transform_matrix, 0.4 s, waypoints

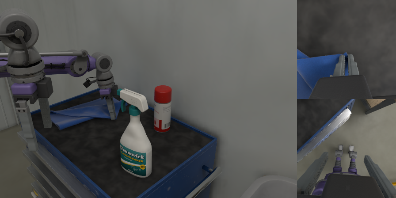R 413 25 235, 0 0 -100, 0 -100 0, 80. L 513 476 16, 14 -1 -99, -12 -99 0, 6. Camera 660 -480 581, 0 89 -45, 100 0 0
right matrix: 1.000 0.000 0.001 0.413 0.000 -1.000 0.000 0.025 0.001 0.000 -1.000 0.235; gripper: 0.080
left matrix: 0.983 -0.122 0.141 0.513 -0.121 -0.993 -0.014 0.476 0.141 -0.004 -0.990 0.016; gripper: 0.006

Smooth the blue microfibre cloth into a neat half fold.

right matrix: 1.000 0.000 0.000 0.413 0.000 -1.000 0.000 0.025 0.000 0.000 -1.000 0.235
left matrix: 0.982 -0.123 0.141 0.513 -0.122 -0.992 -0.014 0.478 0.142 -0.003 -0.990 0.014; gripper: 0.002
